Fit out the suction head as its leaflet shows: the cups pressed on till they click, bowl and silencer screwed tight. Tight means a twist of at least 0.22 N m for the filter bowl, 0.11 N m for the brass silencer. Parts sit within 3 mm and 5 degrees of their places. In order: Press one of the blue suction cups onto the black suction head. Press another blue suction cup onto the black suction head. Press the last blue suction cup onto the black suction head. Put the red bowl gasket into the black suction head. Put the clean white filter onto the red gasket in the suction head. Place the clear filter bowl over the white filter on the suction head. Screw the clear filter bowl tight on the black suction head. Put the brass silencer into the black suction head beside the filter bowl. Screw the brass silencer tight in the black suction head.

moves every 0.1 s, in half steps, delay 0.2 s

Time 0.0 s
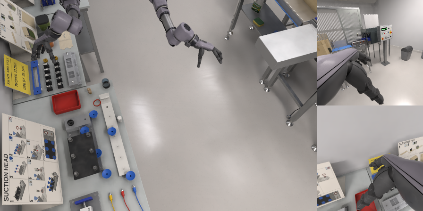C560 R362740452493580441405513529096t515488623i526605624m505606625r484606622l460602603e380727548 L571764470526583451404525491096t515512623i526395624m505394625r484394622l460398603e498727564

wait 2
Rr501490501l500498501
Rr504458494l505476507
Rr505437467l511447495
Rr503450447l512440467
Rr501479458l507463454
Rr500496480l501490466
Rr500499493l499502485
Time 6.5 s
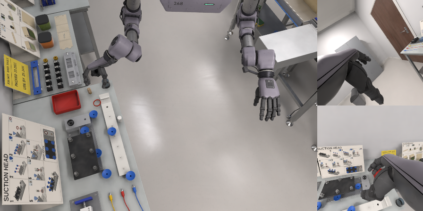C560 R433735412488586450403500523060t515510624i524584625m505584625r489540566l473538560e470719508 L612733378498586450503550586096t515512623i526395624m505394625r484394622l460398603e614719503

B528528485
B524524487
B519519489
B514514492
B509509495
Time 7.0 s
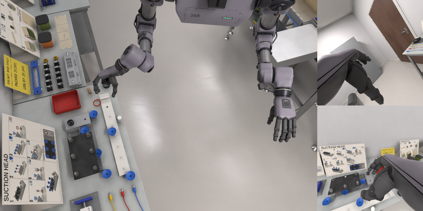C560 R445736401485586451404500529060t515510624i524584625m505584625r489540566l473538560e487719495 L621734357495587450508550586096t515512623i526395624m505394625r484394622l460398603e631719481

hold
hold
hold
hold
hold
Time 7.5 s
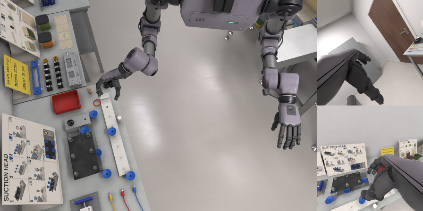C560 R447735399484586451405500531060t515510624i524584625m505584625r489540566l473538560e491719491 L623734351494586450509550586096t515512623i526395624m505394625r484394622l460398603e635719475

hold
hold
R500506500 L500506500
R500516500e500516500 L500516500e500516500
R500528500e500530500 L500528500e501530499
R500538500e499542499 L500538500e501540499
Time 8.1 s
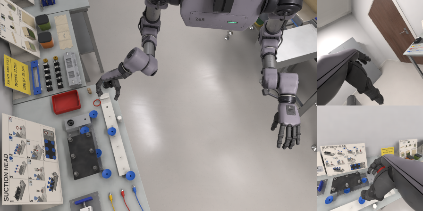C560 R447736399485586451405500531060t515510624i524584625m505584625r489540566l473538560e491719492 L623734351494586450509550586096t515512623i526395624m505394625r484394622l460398603e635719475

R500546500e501542501 L500546500e499542501
R500556500e503544503 L500556500e497546503
R500550500e501544501 L500550500e499544501
R500546500e501542501 L500546500e499544501
R500542500e500544500 L500542500e500544500
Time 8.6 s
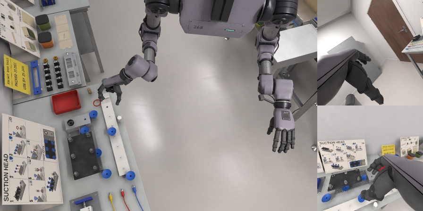C560 R447748399484586451405500531060t515510624i524584625m505584625r489540566l473538560e492729492 L623746351494587450509550586096t515512623i526395624m505394625r484394622l460398603e635728475

R500542500e500544500 L500542500e500544500
R500542500e500544500 L500542500e500544500
R500546500e500544500 L500546500e500544500
R500546500e500544500 L500546500e500544500
R500542500e500544500 L500542500e501544499
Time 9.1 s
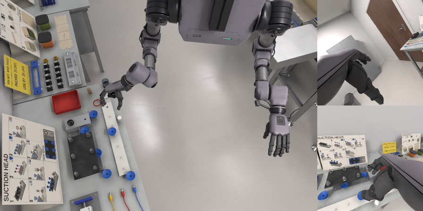C560 R447759399484586451405500531060t515510624i524584625m505584625r489540566l473538560e492740492 L623757351494586450509550586096t515512623i526395624m505394625r484394622l460398603e634740475

R500544500e500544500 L500544500e500544500
R500542500e500542500 L500540500e500542500
R500544500e500542500 L500544500e500542500
R500540500e500542500 L500542500e500542500
R500540500e500542500 L500540500e500542500
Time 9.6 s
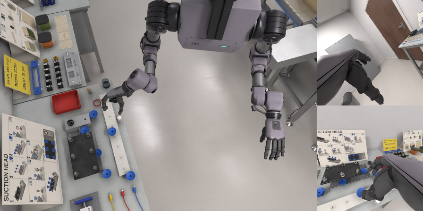C560 R447771399484586451405500531060t515510624i524584625m505584625r489540566l473538560e492751492 L623769351494586450509550586096t515512623i526395624m505394625r484394622l460398603e634751476

R500540500e500544500 L500540500e500542500
R500536500e499544499 L500536500e504544499
R500526500e496540496 L500526500e506540497
R500514500e497524497 L500512500e504524499
hold
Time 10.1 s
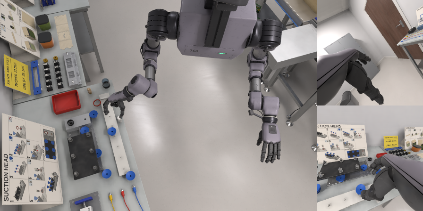C560 R447780399484586451405500531060t515510624i524584625m505584625r489540566l473538560e492762492 L623779351494586450509550586096t515512623i526395624m505394625r484394622l460398603e635762475

hold
hold
L500502500
hold
R499514501
R494532503
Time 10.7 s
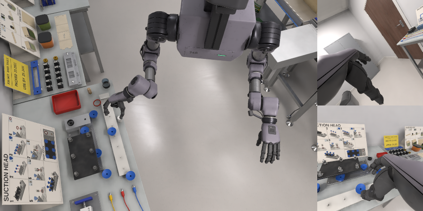C560 R447781399484586451405500531060t515510624i524584625m505584625r489540566l473538560e491765491 L623779351494586450509550586096t515512623i526395624m505394625r484394622l460398603e635765475

R490556504500502500500
R487576504
R489576505
R491562505
R494536503
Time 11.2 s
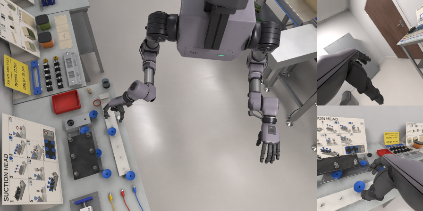C560 R445794399484586451405500531060t515510624i524584625m505584625r489540566l473538560e491763494 L623779351494586450509550586096t515512623i526395624m505394625r484394622l460398603e635765475

R497516500500502500500
hold
hold
hold
R496508490
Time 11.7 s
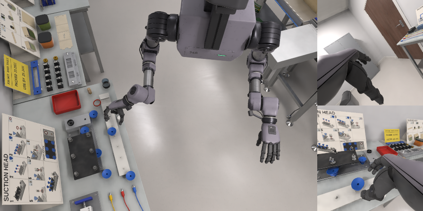C560 R444801400484586451405500532060t515510624i524584625m505584625r489540566l473538560e491763495 L623779351494586450509550586096t515512623i526395624m505394625r484394622l460398603e635765475

R493516479
R489524469
R488530464
R489534469
R492536474
R495536483
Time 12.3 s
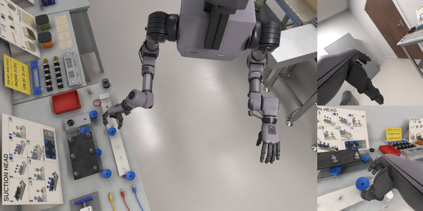C560 R442805394484586452405500532060t515510624i524584625m505584625r489540566l473538560e490766490 L623779351494586450509550586096t515512623i526395624m505394625r484394622l460398603e635765475

R497530489
R499518496
R499510499
hold
R500500500
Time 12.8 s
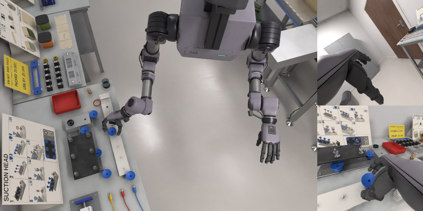C560 R441813390484586452405500532060t515510624i524584625m505584625r489540566l473538560e491768485 L623779351494586450509550586096t515512623i526395624m505394625r484394622l460398603e635765475

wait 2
Rt500502500i500498500m500498500
Rt500506500i500495500m500495500
Rm500495500
Rt500505500i500495500m500495500
Rt500504500i500495500m500495500
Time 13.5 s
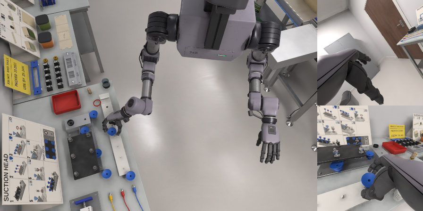C560 R441813390484586452405500532053t515513624i524581625m505581625r489540566l473538560e491768485 L623779351494586450509550586096t515512623i526395624m505394625r484394622l460398603e635765475

Rt500504500i500495500m500495500
Rt500504500i500495500m500495500
Rt500504500i500495500m500495500
Rt500499500i500495500m500495500
Rt500504499i500498499m500498499
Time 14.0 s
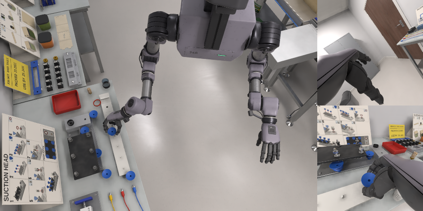C560 R441813390484586452405500532040t515519624i523574625m505573625r489540566l473538560e491768485 L623779351494586450509550586096t515512623i526395624m505394625r484394622l460398603e635765475

Rt501517497i500494499m500494498r500500498l500500498
Rt502530492i499489497m500489496r500500497
Rt503531491i499486497m500486495r500500497l500500497
Rt503530491i499484496m500484495r500500497
Rr500500497l500500498
Ri499484496r500500497l500500498
